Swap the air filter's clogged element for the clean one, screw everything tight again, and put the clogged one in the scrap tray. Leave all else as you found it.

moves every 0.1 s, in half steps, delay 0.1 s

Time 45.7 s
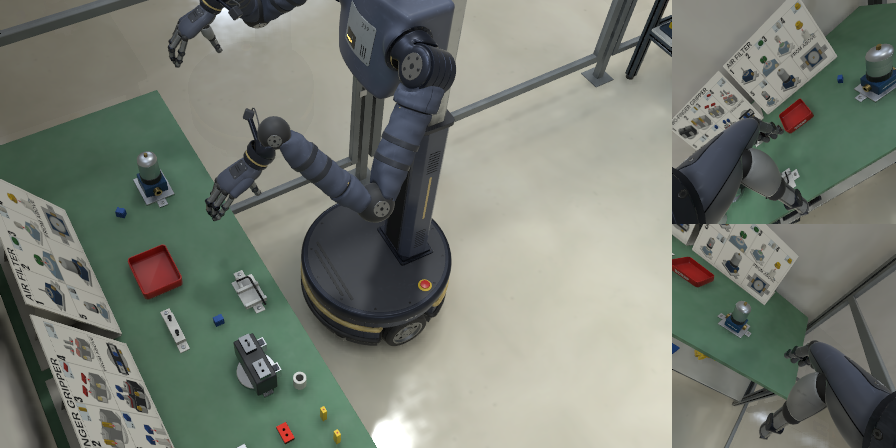C553 R413853651500600500411500454096t515488623i521606624m504606625r487607622l472604602e447866713 L444868542500600500589500546096t515512623i521394624m504394625r487393622l472396602e527870543

hold
B500500502
B500500508
B500500517
B500500526
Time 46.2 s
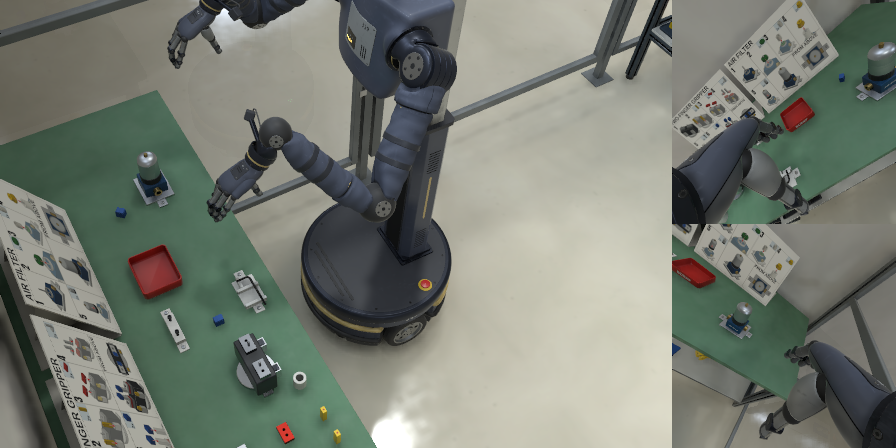C553 R413854650500600500412500453096t515488623i521606624m504606625r487607622l472604602e446866712 L445868540500600500588500547096t515512623i521394624m504394625r487393622l472396602e527870543

L503500497 B500500534
R502500496 B500500541
B500500548
L502500499 B500500555
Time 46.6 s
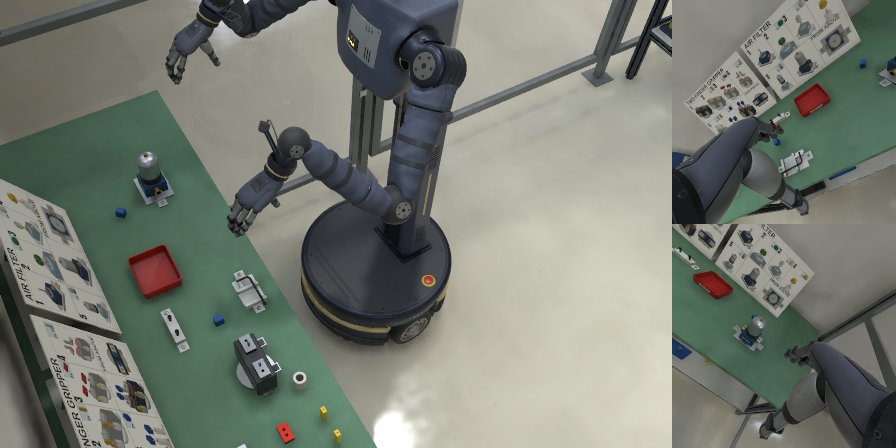C553 R414854634500600500417500444096t515488623i521606624m504606625r487607622l472604602e441866702 L458868530500600500583500556096t515512623i521394624m504394625r487393622l472396602e538870542

B500500561
B500500566
R502498499 L502500499 B500500570
B500500574
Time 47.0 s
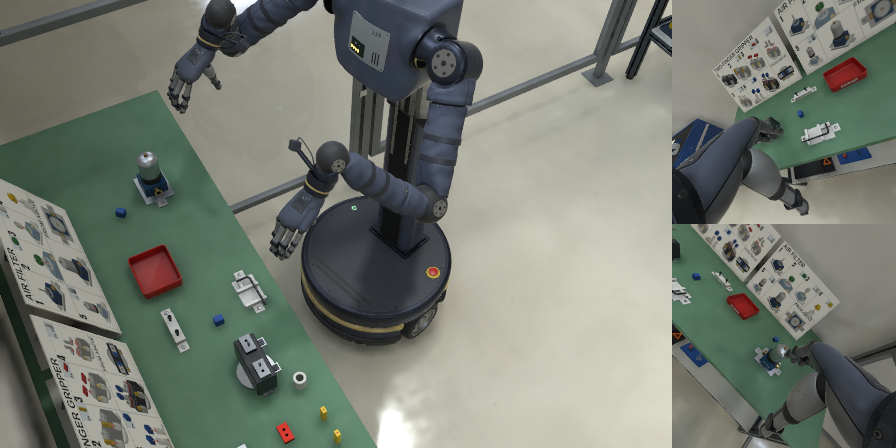C553 R419854610500600500430500429096t515488623i521606624m504606625r487607622l472604602e433866682 L483868515500600500570500571096t515512623i521394624m504394625r487393622l472396602e558870542

B500500577
B500500579
L503498500 B500500581
B500500581
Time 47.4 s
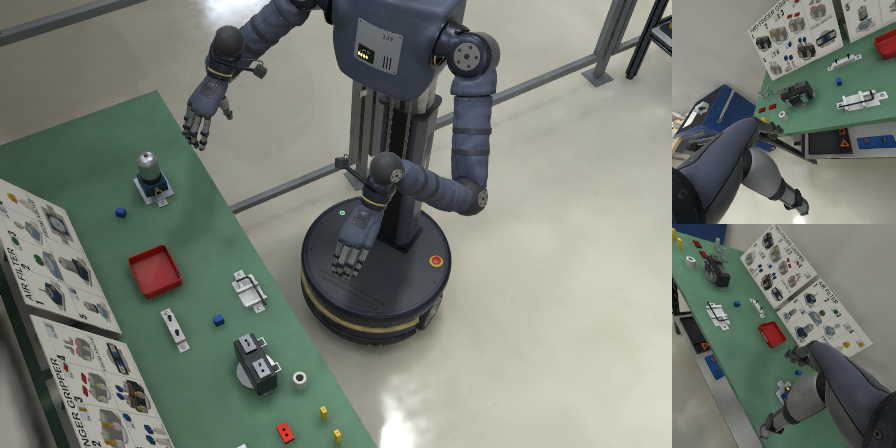C553 R432853581500600500449500414096t515488623i521606624m504606625r487607622l472604602e428866655 L517868505500600500551500586096t515512623i521394624m504394625r487393622l472396602e583870549

B500500581
R500500500 B500500579
B500500577
B500500574
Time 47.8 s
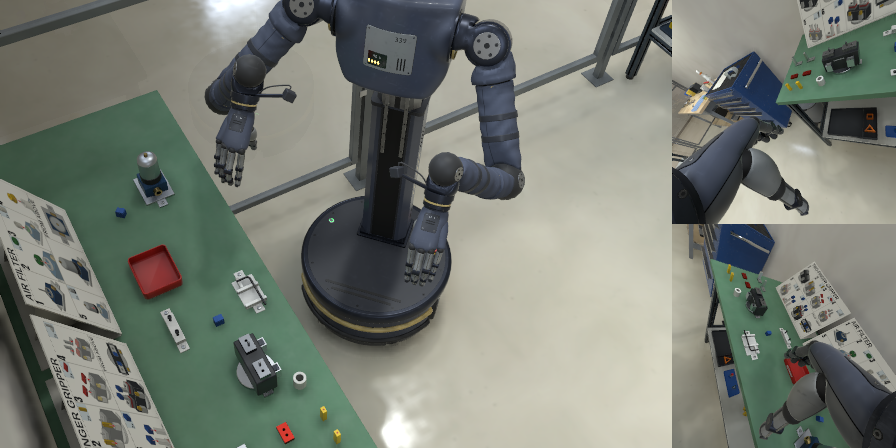C553 R452854555500600500471500404096t515488623i521606624m504606625r487607622l472604602e430866626 L553868502500600500529500596096t515512623i521394624m504394625r487393622l472396602e607870561

L498500501 B500500571
B500500566
B500500560
B500500554
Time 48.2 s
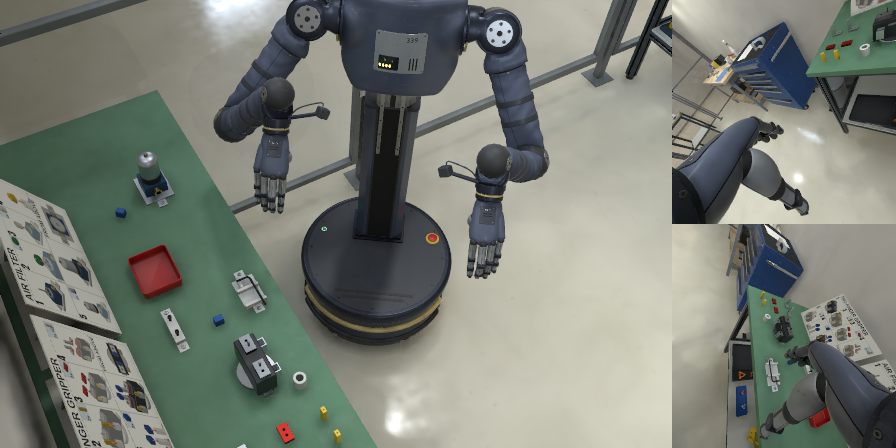C553 R477854536500600500495500400096t515488623i521606624m504606625r487607622l472604602e440866597 L587868508500600500505500600096t515512623i521394624m504394625r487393622l472396602e627870581

B500500547
R498500501 L497500500 B500500540
B500500533
R497500503 B500500525
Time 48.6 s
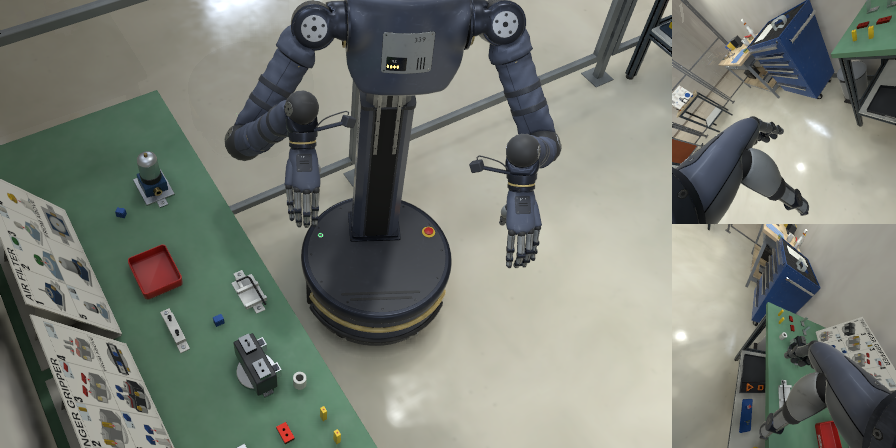C553 R490854529500600500506500400096t515488623i521606624m504606625r487607622l472604602e446866587 L603868514500600500494500600096t515512623i521394624m504394625r487393622l472396602e634870590

B500500516
L497498500 B500500508
R497500500 B503500502
B511500500
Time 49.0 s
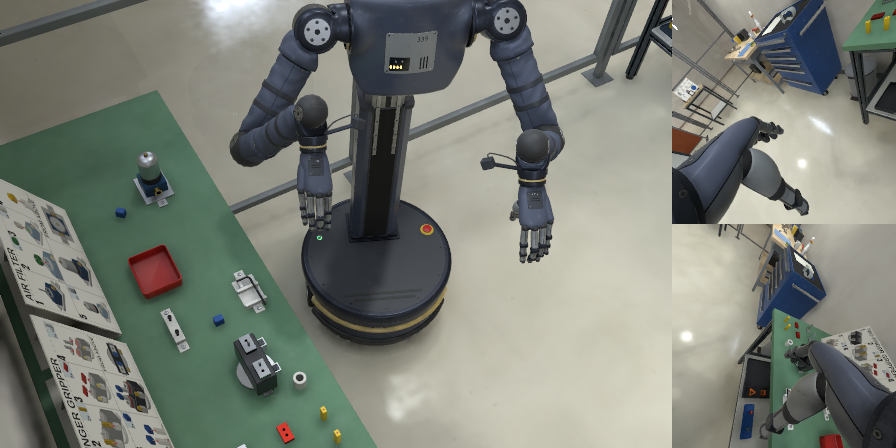C553 R495853527500600500511500401096t515488623i521606624m504606625r487607622l472604602e450866581 L609868517500600500489500599096t515512623i521394624m504394625r487393622l472396602e637870595

B521500499
B531500499
B540500500
B549500500
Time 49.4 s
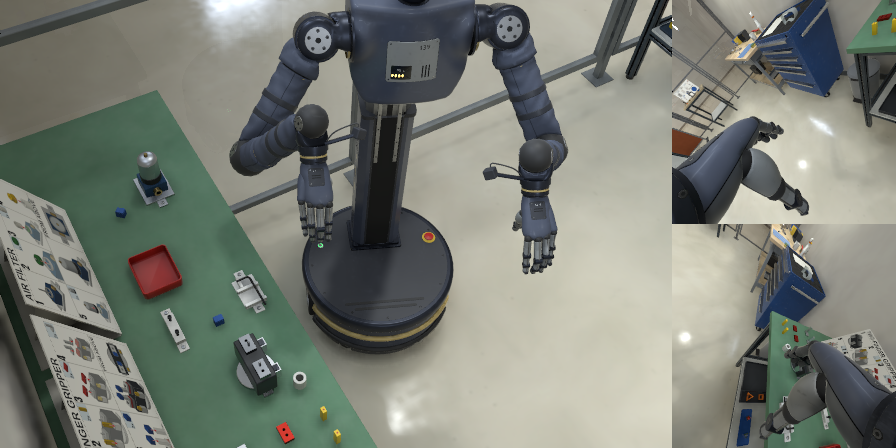C553 R496853517500600500510500401096t515488623i521606624m504606625r487607622l472604602e450866573 L609867507500600500489500599096t515512623i521394624m504394625r487393622l472396602e638870586

B556500500
B561500500
B564500500
B566500499
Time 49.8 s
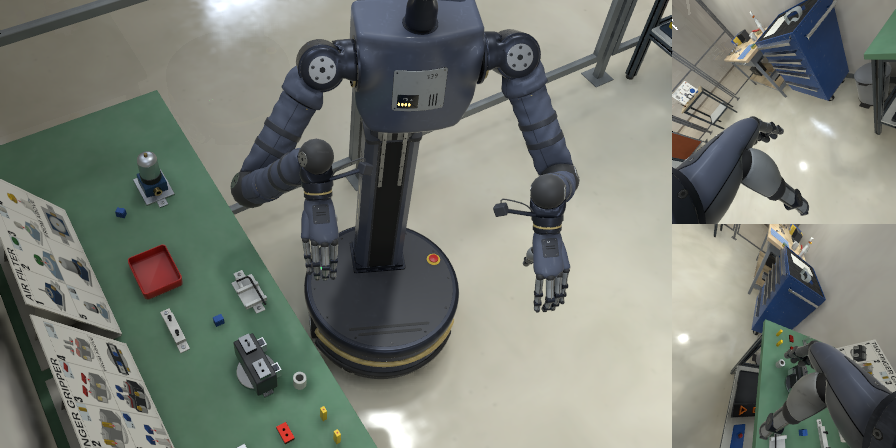C553 R499853492500600500510500401096t515488623i521606624m504606625r487607622l472604602e453866549 L612867481500600500489500599096t515512623i521394624m504394625r487393622l472396602e640870562

B566500499
B564500500
B561500500
B557500500
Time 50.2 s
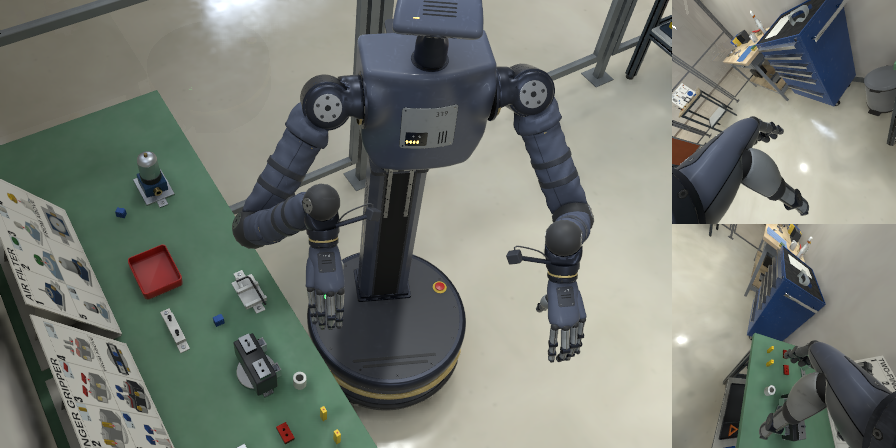C553 R502854459500600500510500401096t515488623i521606624m504606625r487607622l472604602e457866514 L615868449500600500490500599096t515512623i521394624m504394625r487393622l472396602e644870527

B550500500
B542500500
B533500500
B523500500
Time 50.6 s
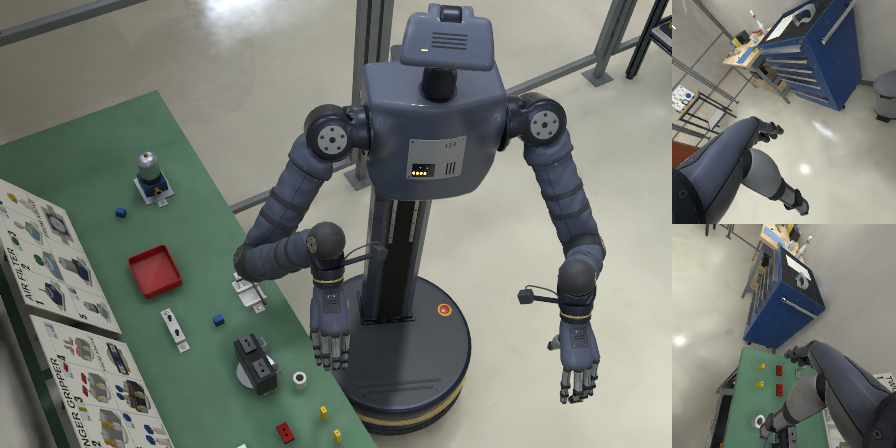C553 R504854441500600500510500401096t515488623i521606624m504606625r487607622l472604602e458866498 L617868431500600500490500599096t515512623i521394624m504394625r487393622l472396602e646870511

B512500500
B504500497
B500500489
B499500476
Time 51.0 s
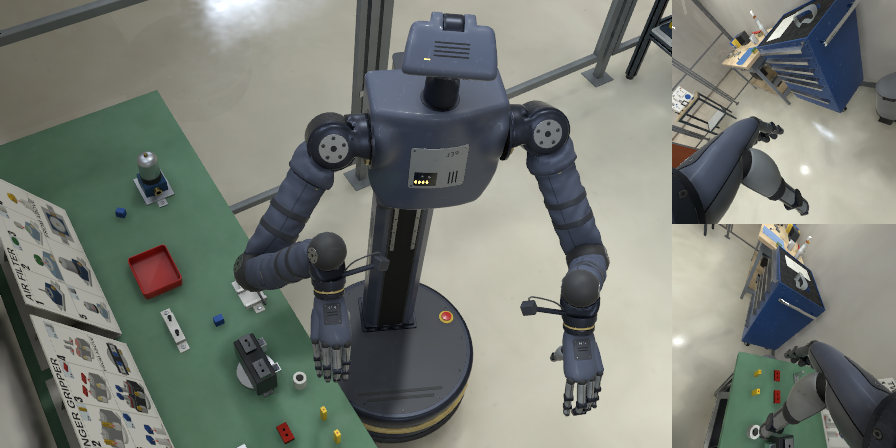C553 R503853438500600500509500400096t515488623i521606624m504606625r487607622l472604602e458866493 L616868426500600500491500600096t515512623i521394624m504394625r487393622l472396602e646870503

L496500498 B500500462
R496502498 B500500450
R494502500 B500500441
B500500434
